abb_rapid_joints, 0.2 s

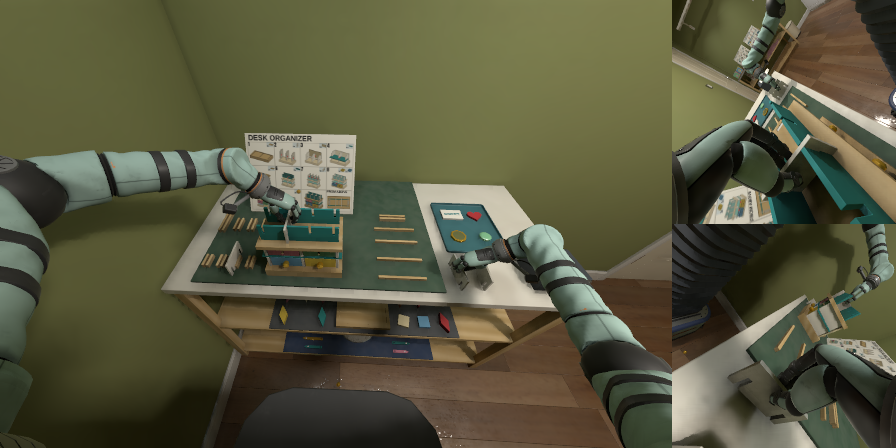R joints 30 43 -8 60 117 -101 -72, 497 -364 850, 20 9 -98, 0 100 9, 0, tips 11 32 104, 17 44 105, 6 45 106. L joints 89 58 -95 83 -59 49 94, 543 151 1005, 17 0 -99, 1 100 0, 11, tips 13 -25 105, 18 -52 105, 4 -46 106. Torso joints 312. Base. Camera 108 2 1443, 69 3 -72, 4 -100 0
T_ROB_R: MoveAbsJ [30.3,42.5,-7.7,59.7,117.5,-100.7,-71.6], vmax, fine, tool0;
T_ROB_R: g_MoveTo 0.0;
T_ROB_R: Set_thumb [11.2,32.2,104.0];
T_ROB_R: Set_index [16.9,44.0,104.9];
T_ROB_R: Set_middle [5.8,45.4,105.9];
T_ROB_L: MoveAbsJ [88.7,57.6,-95.5,82.8,-58.8,49.5,94.2], vmax, fine, tool0;
T_ROB_L: g_MoveTo 11.4;
T_ROB_L: Set_thumb [12.8,-25.0,104.7];
T_ROB_L: Set_index [17.6,-52.0,104.9];
T_ROB_L: Set_middle [3.8,-46.1,105.7];
Set_torso [312.0];
Set_base [0.0,0.0,0.0];

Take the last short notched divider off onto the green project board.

T_ROB_R: MoveAbsJ [30.3,42.4,-7.7,59.6,117.3,-100.6,-71.7], vmax, fine, tool0;
T_ROB_R: Set_thumb [16.5,60.3,89.9];
T_ROB_R: Set_index [16.3,28.5,96.8];
T_ROB_R: Set_middle [3.9,31.0,97.8];
T_ROB_L: g_MoveTo 3.2;
T_ROB_L: Set_thumb [12.8,-34.0,102.7];
T_ROB_L: Set_index [17.6,-49.0,103.9];
T_ROB_L: Set_middle [3.8,-44.1,104.7];
Set_base [0.1,0.0,0.0];
